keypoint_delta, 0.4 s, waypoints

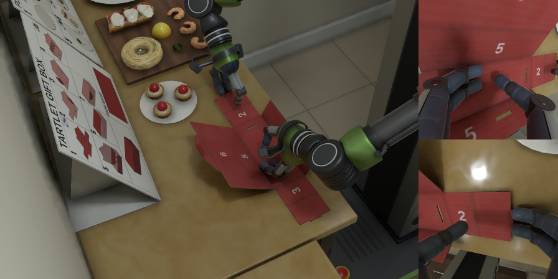R -9 999 915, 12 96 -26, -41 29 86, 53, tips 0 -34 129, 12 36 132, -12 36 132. L 64 987 729, -41 84 36, -23 -48 85, 16, tips 0 17 145, 12 -16 147, -12 -16 146. Base. Camera 1014, -5 78 62, 100 7 0

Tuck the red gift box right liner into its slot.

R506468487497500506509495480t500500500i500492498m500490498 L504510502497491514504507489t500500500i500500500m500470506 B501500500
